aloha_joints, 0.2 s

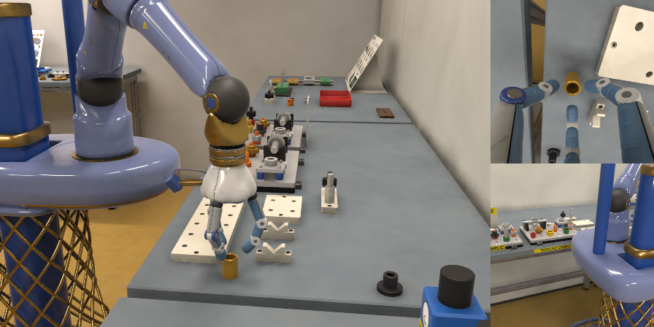R joints 61 46 23 86 -21 52 -101, 434 -378 44, 1 0 -100, 34 94 0, 40, tips 0 -28 146, 24 14 147, -24 14 147. Torso joints 531. Base. Camera 578 -1182 446, -14 94 -30, 99 14 -1
[1.063, 0.803, 0.409, 1.500, -0.363, 0.910, -1.768, 0.28, 0.000, -0.028, 0.146, 0.024, 0.014, 0.147, -0.024, 0.014, 0.147, 0.531, 0.000, 0.000, 0.000]

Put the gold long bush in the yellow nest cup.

[1.060, 0.812, 0.405, 1.503, -0.367, 0.898, -1.765, 0.28, 0.000, -0.029, 0.146, 0.024, 0.014, 0.146, -0.024, 0.014, 0.146, 0.531, 0.000, 0.000, 0.000]
